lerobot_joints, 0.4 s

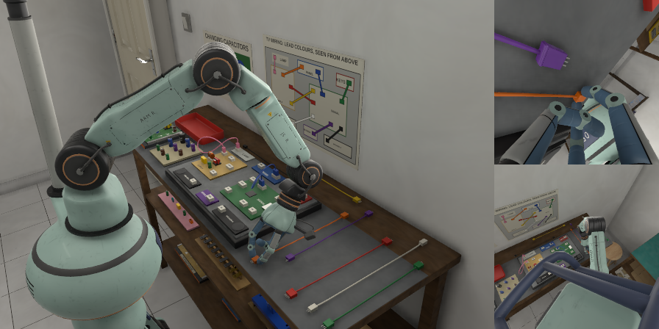R joints 26 52 97 -17 62 164, 308 -236 11, -61 -1 -80, -80 -2 61, 27, tips 0 29 102, 15 9 148, -16 9 149. Torso joints 320. Base. Camera -118 -954 758, 43 76 -49, 84 -53 -8
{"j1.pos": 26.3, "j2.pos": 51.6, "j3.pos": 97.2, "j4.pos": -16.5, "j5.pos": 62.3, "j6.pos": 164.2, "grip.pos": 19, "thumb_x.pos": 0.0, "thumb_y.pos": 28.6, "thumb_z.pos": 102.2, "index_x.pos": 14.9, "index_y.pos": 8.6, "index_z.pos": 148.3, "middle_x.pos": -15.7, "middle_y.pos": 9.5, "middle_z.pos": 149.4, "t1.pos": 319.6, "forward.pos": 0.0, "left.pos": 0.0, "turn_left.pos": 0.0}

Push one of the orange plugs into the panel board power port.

{"j1.pos": 26.4, "j2.pos": 51.4, "j3.pos": 97.7, "j4.pos": -16.9, "j5.pos": 61.6, "j6.pos": 164.5, "grip.pos": 8, "thumb_x.pos": 0.0, "thumb_y.pos": 28.2, "thumb_z.pos": 101.6, "index_x.pos": 12.9, "index_y.pos": 5.6, "index_z.pos": 148.3, "middle_x.pos": -11.2, "middle_y.pos": 3.3, "middle_z.pos": 147.0, "t1.pos": 319.3, "forward.pos": 0.0, "left.pos": -0.1, "turn_left.pos": 0.0}
